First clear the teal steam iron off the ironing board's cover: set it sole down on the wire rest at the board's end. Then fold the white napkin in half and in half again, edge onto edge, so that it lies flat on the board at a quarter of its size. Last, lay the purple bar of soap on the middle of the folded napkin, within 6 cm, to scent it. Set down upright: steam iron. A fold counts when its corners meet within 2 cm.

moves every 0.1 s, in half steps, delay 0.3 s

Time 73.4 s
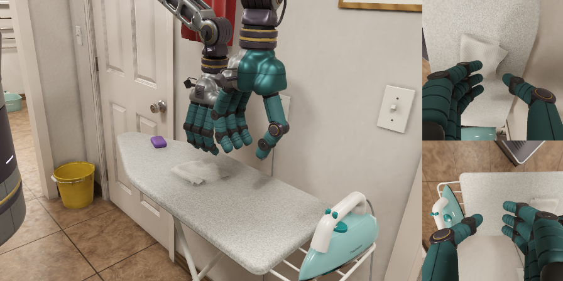C523 R526584444500600500433500574050t500460732i537538735m500538734r463538734e470437366 L506613511504600504565494576050t500540732i537462735m500462734r463463735e421470557

L503522508507506493500e506522501
L496526501
L497520499
L499518498
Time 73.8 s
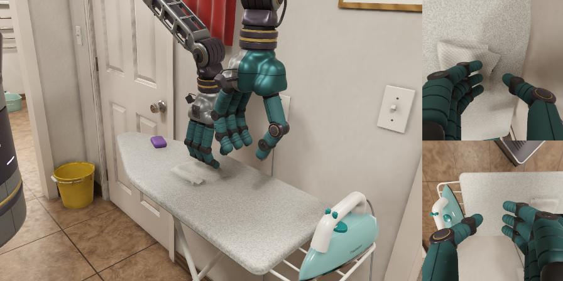C523 R526584444501600501433500574050t500460732i537538735m500538734r463538734e470437366 L509624515512599511571484568050t500540732i537462735m500462734r463463735e422475557

hold
L496500498
L493500500500494500500
L489500502500486500500
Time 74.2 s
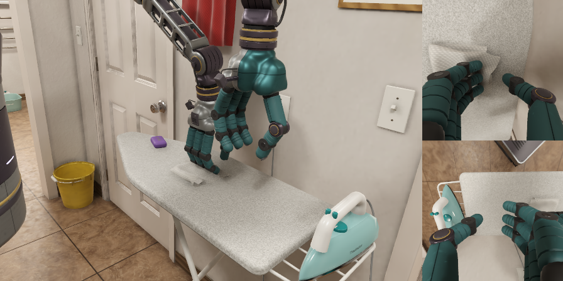C523 R526584444500600500433500574050t500460732i537538735m500538734r463538734e470438366 L509630515512599512572483568049t500540732i537463734m500463734r463463734e423479556

L485500503502482499500r500498501
L481498504502480499500m500499501
L481500504502482499500
L482500502500484500500i500498500
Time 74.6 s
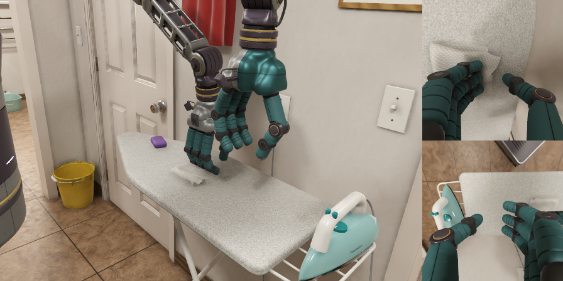C523 R526584444500600500433500574050t500460732i537538735m500538734r463538734e470438366 L508629515512599512567483572049t500540732i537463734m500463734r463463734e422479557

hold
L494496499
L496480498i500498501r500498500
Re503510505 L496458498m500498501e498482501
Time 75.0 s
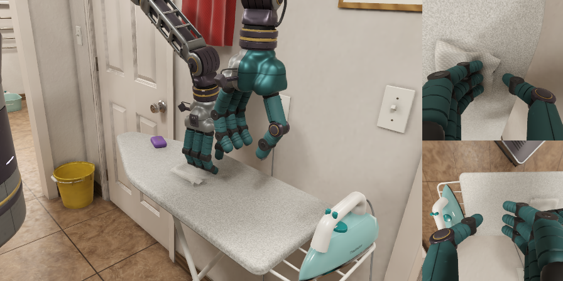C523 R526584444500600500433500574050t500460732i537538735m500538734r463538734e470438366 L505629516511598514557483580049t500540732i537463734m500463734r463463735e421479557

L499438498i500500501m500499500r500499500e494468502
Re503510505 L497430499i500501500r500501500e494460499
L496438498m500501500e497462499
L502446499m500501500e501468497
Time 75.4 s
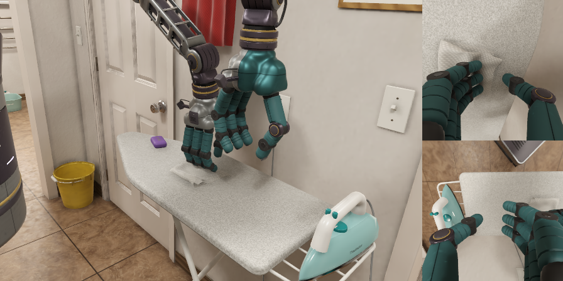C523 R526584444500600500433500574050t500460732i537538735m500538734r463538734e470438366 L504624516511598514557482580050t500540732i537461735m500462735r463461735e419474558

L496478498e505494497
Le506502498
hold
hold
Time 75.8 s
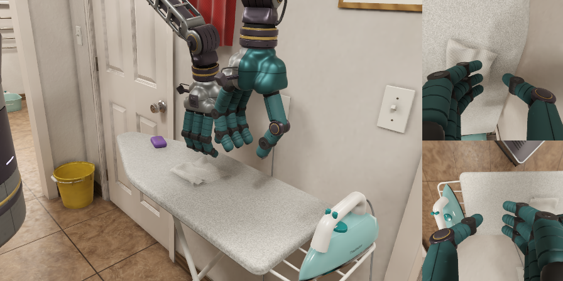C523 R526584444500600500433500574050t500460732i537538735m500538734r463538734e470438366 L504613516511598514557482580050t500540732i537462735m500462735r463462735e418468558

L496522501
L496544501
L494554502
L497546502e506546498
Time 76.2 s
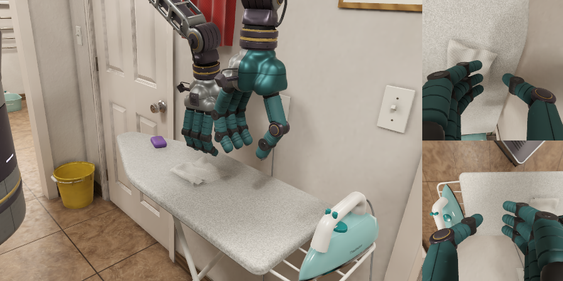C523 R526585444500600500433500574050t500460732i537538735m500538734r463538734e470437366 L505613516510598514557483580050t500540732i537462735m500462735r463462735e419468558

L496536501
L496526498
L498518497
L498516497
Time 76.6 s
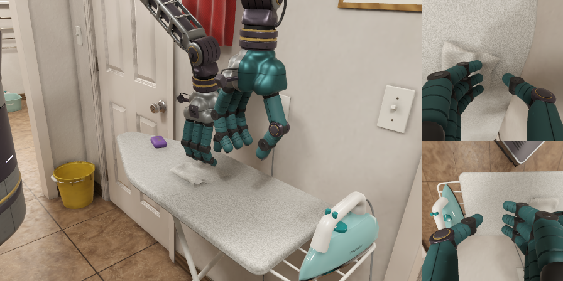C523 R526584444500600500433500574050t500460732i537538735m500538734r463538734e470437366 L504625517510599514557483580050t500540732i537462735m500462735r463462735e420477558

L497510499
L497502499502498499500
L494502499502492499500m500499500
L490500500502484499500
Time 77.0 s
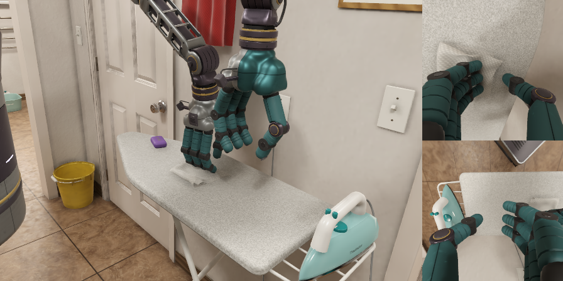C523 R526584444500600500433500574050t500460732i537538735m500538734r463538734e470437366 L504629517510599514557483580049t500540732i537463735m500463735r463463734e421479558

L488500501502482499500i500499500
L488500501502482499500m500498500
L490500500
L493498500501496502500i500498500r500499500
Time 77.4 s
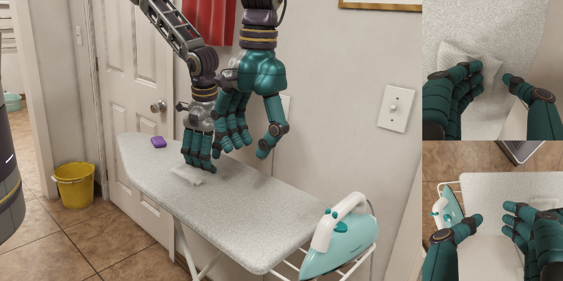C523 R526584444500600500433500574050t500460732i537538735m500538734r463538734e470437366 L503629517510598514552483583049t500540732i537463735m500463734r463463734e421479558

L496480501e498500501
L497458499m500498501
L496438498m500500501
L496430498
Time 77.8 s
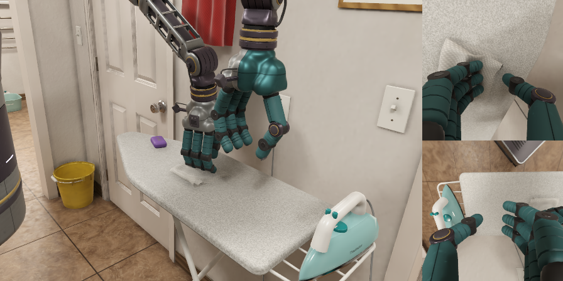C523 R526584444500600500433500574050t500460732i537538735m500538734r463538734e470437366 L502629517508599515545483588050t500540732i537463734m500462734r463462734e420480558

L497438499i500501500m500501500
L499452498
L499472498
Lr500501500
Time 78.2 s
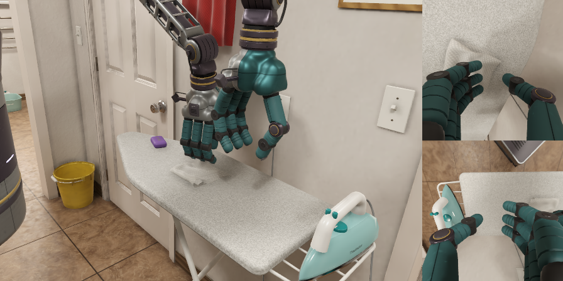C523 R526584444500600500433500574050t500460732i537538735m500538734r463538734e470437366 L502619517509598516545482587050t500540732i537462734m500462735r463462734e418472559

hold
hold
L479496515498508501500t500503500i500497500m500498499r500497500e479504512
L456496535497516502500t500508500i500492500m500492499r500491500e457496522
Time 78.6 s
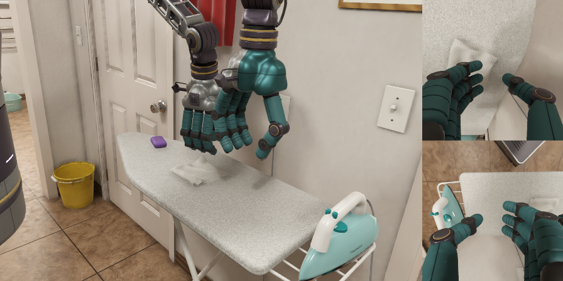C523 R526584444500600500433500574050t500460732i537538735m500538734r463538734e470437366 L502612517508598516545482587050t500540732i537462734m500462735r463462734e418467559

L436496556495524503500t500512500i500488500m500488500r500488500e435482529
R496494498 L428494566495528503500e425474529
R496496498 L422496567493528504500m500495500e423472526
L422494567495528506500e425474522
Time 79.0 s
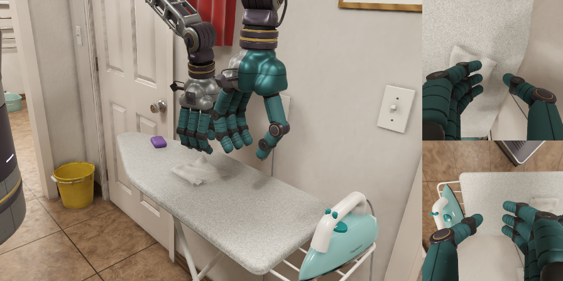C523 R526584444500600500433500574050t500460732i537538735m500538734r463538734e470437366 L498613521508599514551484585055t500543732i537460734m500460734r463459734e413466561

L424494569495528506500e432478517
L422496567496528508500e431478516
L425496568495528506500e437480511
R498498497 L424498566495528506500e441486509
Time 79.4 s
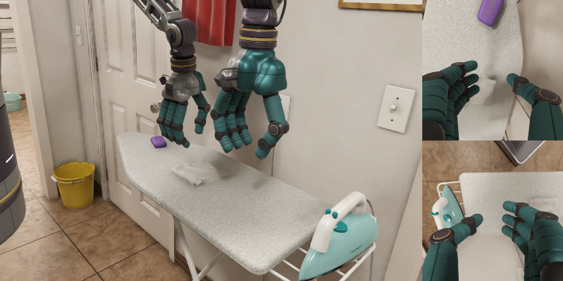C523 R526584444500600500433500574050t500460732i537538735m500538734r463538734e470437366 L482612535507599509568488572073t500552732i537450734m500451734r463450734e396458567

R498496497 L425496568496528508500e442488508
L425498563496528508500e442498508
L439512553496522505500e457510508
L457528539498514504500e478524507
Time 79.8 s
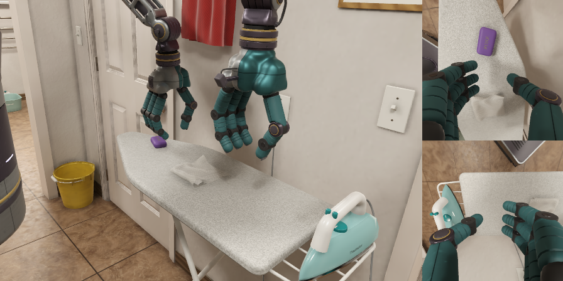C523 R526584444500600500433500574050t500460732i537538735m500538734r463538734e470437366 L466612549504600504583494555074t500553732i537450734m500450734r463450734e380452569

L478542517499508503500e503542508
L492544503
L498526497
hold
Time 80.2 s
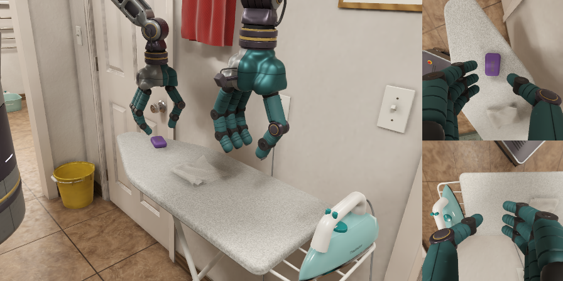C523 R526584444500600500433500574050t500460732i537538735m500538734r463538734e470437366 L453616561501600499592499540074t500553732i537450734m500450734r463450734e370453570

L498494497
hold
L497498499
L498506501500504500500t500497499i500501500m500501500r500501500
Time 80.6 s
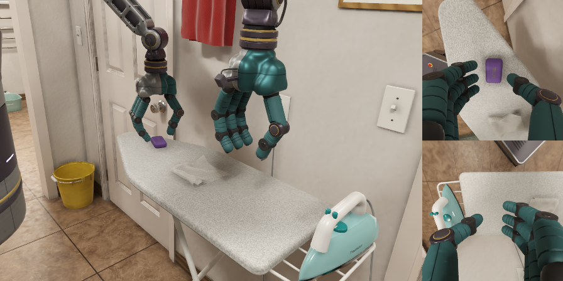C523 R526584444500600500433500574050t500460732i537538735m500538734r463538734e470437366 L452622562500600499592500539074t500553732i537450734m500450734r463450734e371458571

L499516503500510500500t500498500i500502500m500502500r500502500
L501522502i500501500m500501500r500501500
L500524500t500495500i500502500m500502500r500503500
L499526498502500499500t500499500i500501500m500501500r500501500
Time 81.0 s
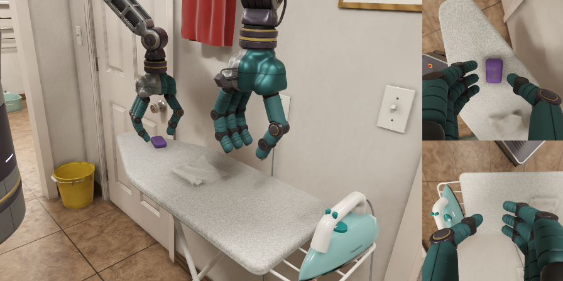C523 R526584444500600500433500574050t500460732i537538735m500538734r463538734e470437366 L452624562500600500593500537073t500552732i537450734m500451734r463450734e371460571

L496524498t500496500i500502500m500502500r500502500e507534503
L496512498t500501500m500501500
hold
hold
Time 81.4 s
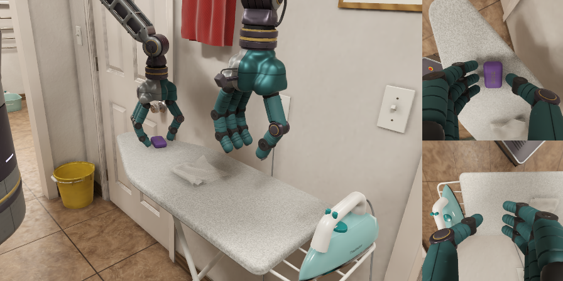C523 R526584444500600500433500574050t500460732i537538735m500538734r463538734e470437366 L452630562500600500594500534068t500549732i537452734m500452734r463452734e373465572

L499496498t500497500i500502500m500502500r500503500
Lt500495500i500505500m500505500r500505500
Lr500505500
Lt500495500i500505500m500505500r500505500
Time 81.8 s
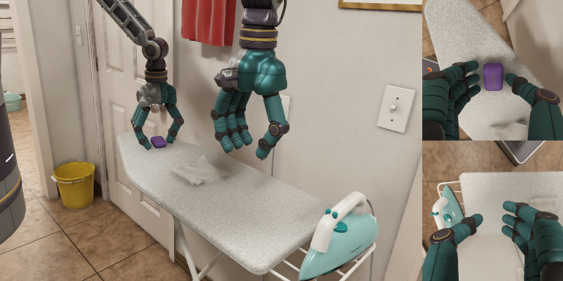C523 R526584444500600500433500574050t500460732i537538735m500538734r463538734e470437366 L452631562500600500594500535068t500549732i537453734m500453734r463453734e372466572

Lt500495500i500505500m500505500r500505500
Lt500495500i500505500r500505500
Lt500495500i500505500m500504500r500505500
Lt500501500i500504500m500504500r500505500
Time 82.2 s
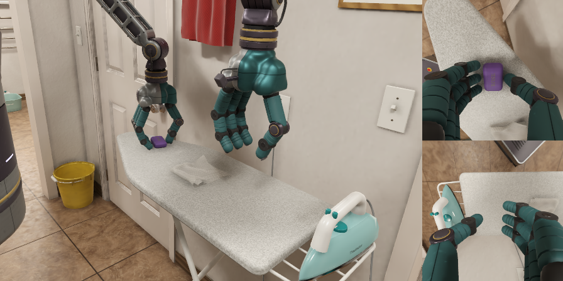C523 R526584444500600500433500574050t500460732i537538735m500538734r463538734e470437366 L452631562500600500594500535058t500544732i537458734m500458734r463459734e373466572

Li500499500m500504500r500505500
Lt500499500i500501500m500499500r500500499
Lt500494499i500501500m500499500r500500499
Lt500490498i500504499m500502499r500501499
Lt500489498i500505499m500504499r500504500
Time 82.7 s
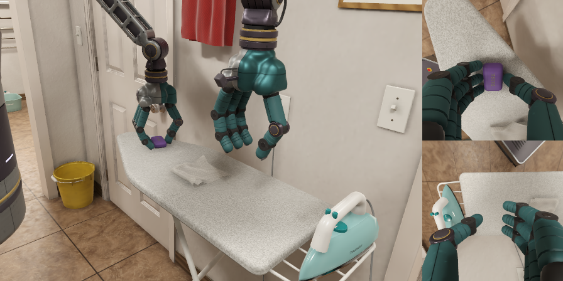C523 R526584444500600500433500574050t500460732i537538735m500538734r463538734e470437366 L452631562500600500594500535050t500542732i537463735m500464734r463465735e373466572

Lt500491498
Lm500504499r500505499
Li500506499
hold
L498492497
L498466497
L499438496
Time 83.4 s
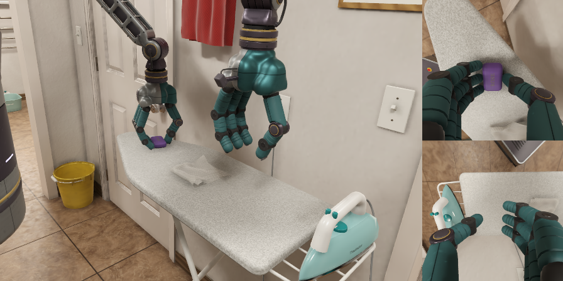C523 R526584444500600500433500574050t500460732i537538735m500538734r463538734e470437366 L452631562500600500594500535048t500539732i537463735m500463734r463464734e373466572

L513424479e503454493
L528430459498498501500e519466492
L545454435499494503500e546490493
L559478416499492503500
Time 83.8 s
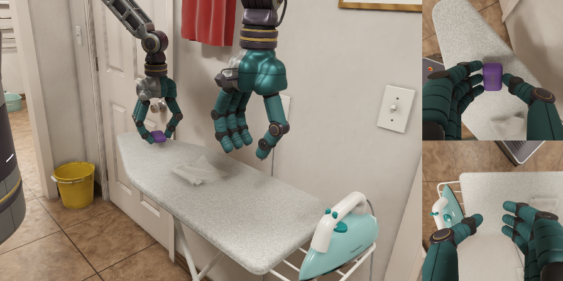C523 R526584444500600500433500574050t500460732i537538735m500538734r463538734e470437366 L453621561501600500594499535048t500539732i537463735m500463734r463464734e372457571

L568494408500492500500
L567496406500494500500e577526489
L564494406500494500500e576532487
L562492407500494500500e578532483
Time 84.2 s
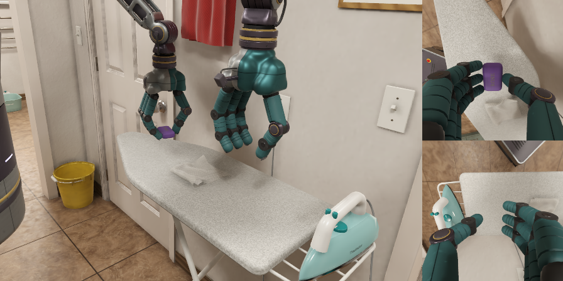C523 R526584444500600500433500574050t500460732i537538735m500538734r463538734e470437366 L463616548500600500592500539048t500539732i537463735m500463734r463464734e379455570

L564492408499494498500e576532480
L564496408499494498500e578534476
L563498411499494498500e582536471
L561502415499494498500e575534471
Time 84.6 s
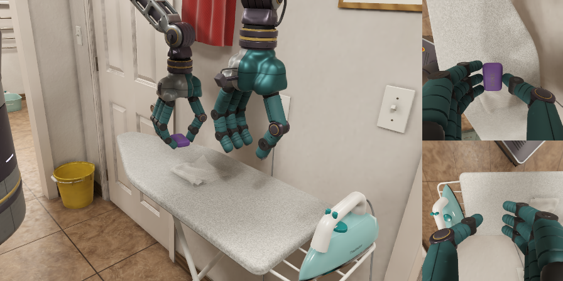C523 R526584444500600500433500574050t500460732i537538735m500538734r463538734e470437366 L480615526500600501590500544048t500539732i537463735m500463734r463464734e400461566

L545518435499494498500e564544473
L529536454e543550481
L513544479e525548490
R493500497 L497548492e509548496
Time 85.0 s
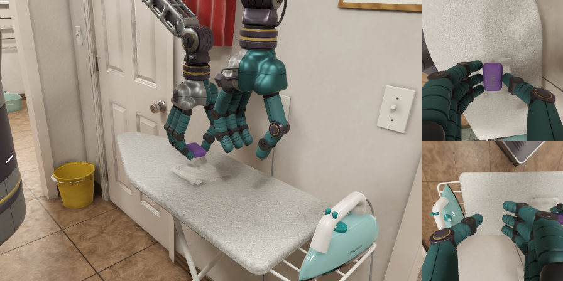C523 R526585444500600500433500574050t500460732i537538735m500538734r463538734e470437366 L493618509499600500587501549048t500539732i537463735m500463734r463464734e416468560

L498530501e503530501
L491528497t500494498i500504498m500503499r500503499e502530499
Re504512502 L497510499t500498500i500501500m500501500r500501500e502516499
Lt500501500i500499500m500499500r500499500
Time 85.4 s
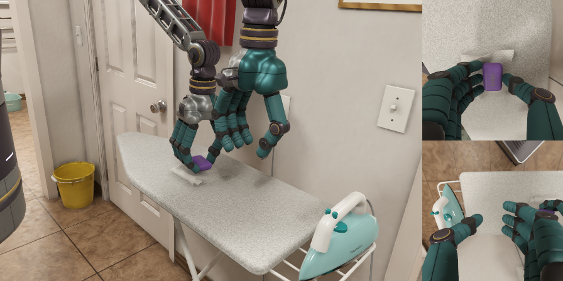C523 R526584444500600500433500574050t500460732i537538735m500538734r463538734e470437366 L495628506499600500587501549048t500539732i537463735m500463734r463464734e420477558

Lt500501500i500499500m500498500r500499500
Lt500502500i500498500m500498500r500498500
Lt500502500i500497500m500497500r500497500
Lt500506500i500494500m500494500r500494500
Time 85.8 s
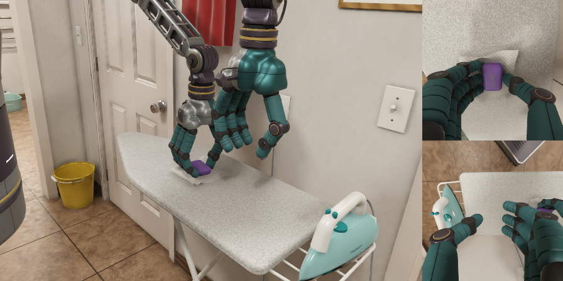C523 R526584444500600500433500574050t500460732i537538735m500538734r463538734e470437366 L495630506500600500587500549050t500541732i537462735m500462734r463463735e420478558

Lt500510500i500491500m500490500r500490500
R498496497 Lm500492500r500491500
hold
hold
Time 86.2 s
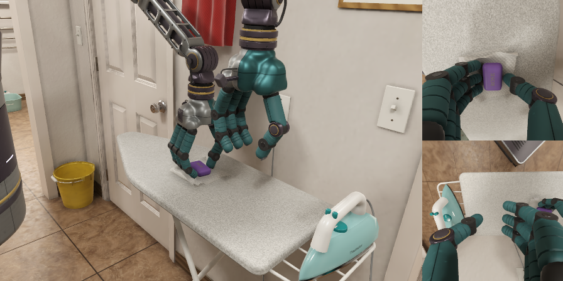C523 R526584444500600500433500574050t500460732i537538735m500538734r463538734e470437366 L495630506500600500587500549062t500546732i537456735m500456735r463457735e419478558

Lr500498500
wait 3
Lr500499500
L498492497
L499472498
L497448499
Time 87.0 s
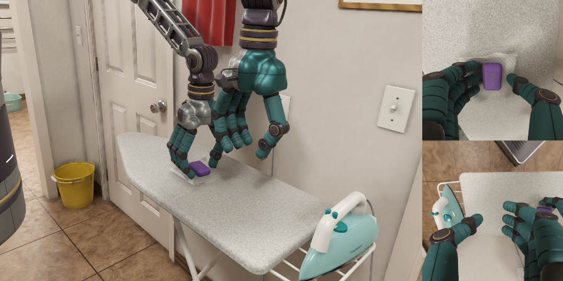C523 R526584444500600500433500574050t500460732i537538735m500538734r463538734e470437366 L495630506500600500587500549072t500552732i537452735m500451735r463451735e419478558

L494430499e492458503
L492422498r500501500e486454505
L484418498e482450505
L475416502e475442505
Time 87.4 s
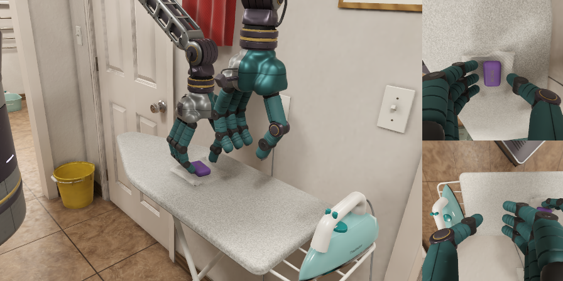C523 R526584444500600500433500574050t500460732i537538735m500538734r463538734e470437366 L494623507501600500587499549072t500552732i537451735m500451735r463451735e419474559

L461414507e464438508
L451416507e457436508
L456428506e463450506
R496496498 L466448504
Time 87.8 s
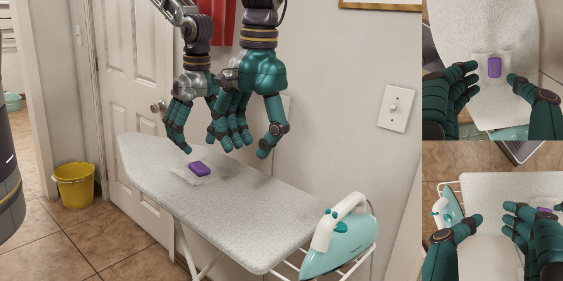C523 R526584444500600500433500574050t500460732i537538735m500538734r463538734e470438366 L491606507502600501587498549072t500552732i537451735m500451735r463451735e413460560

L484472501
L494490499
L499496498499498503500
hold
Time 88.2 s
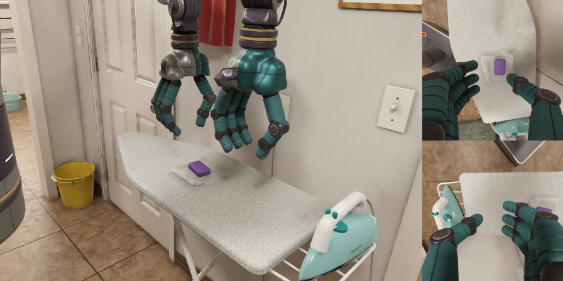C523 R526584444500600500433500574050t500460732i537538735m500538734r463538734e470438366 L482592509502600500587498549072t500552732i537451735m500451735r463451735e403446562

hold
hold
hold
hold
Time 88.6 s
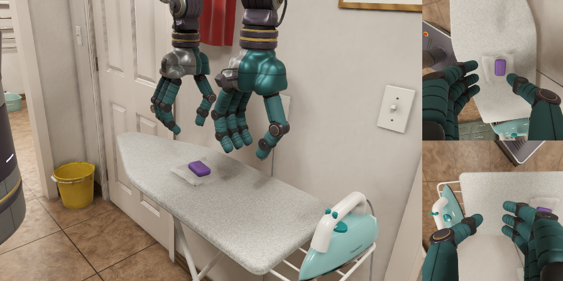C523 R526584444500600500433500574050t500460732i537538735m500538734r463538734e470437366 L482592509500600500587500550072t500552732i537451735m500451735r463451735e403446562

L499496496
hold
hold
hold
hold
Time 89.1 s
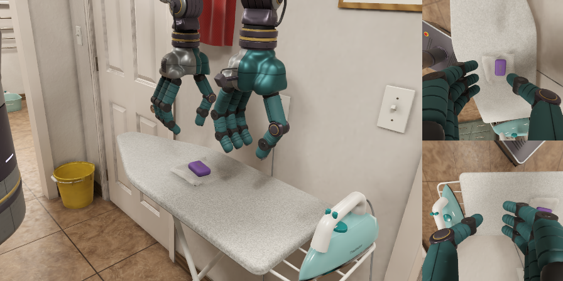C523 R526584444500600500433500574050t500460732i537538735m500538734r463538734e470437366 L482592508500600500587500550072t500552732i537451735m500451735r463451735e403446561

hold
hold
hold
hold
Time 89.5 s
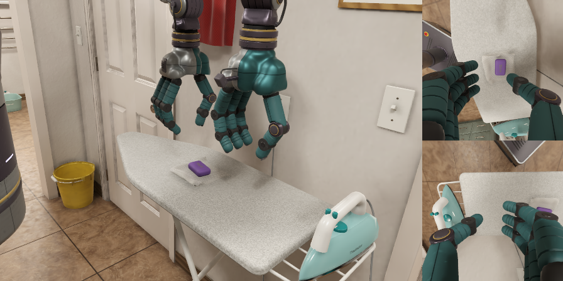C523 R526584444500600500433500574050t500460732i537538735m500538734r463538734e470437366 L482592508500600500587500550072t500552732i537451735m500451735r463451735e403446561

hold
hold
hold
hold
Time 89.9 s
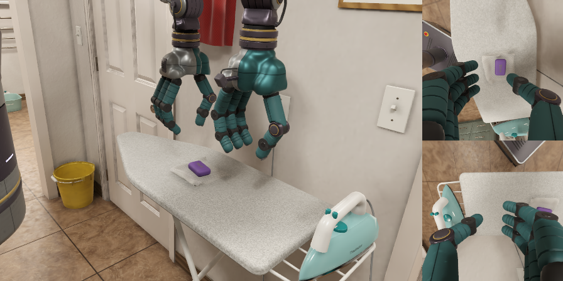C523 R526584444500600500433500574050t500460732i537538735m500538734r463538734e470437366 L482592508500600500587500550072t500552732i537451735m500451735r463451735e403446561

done
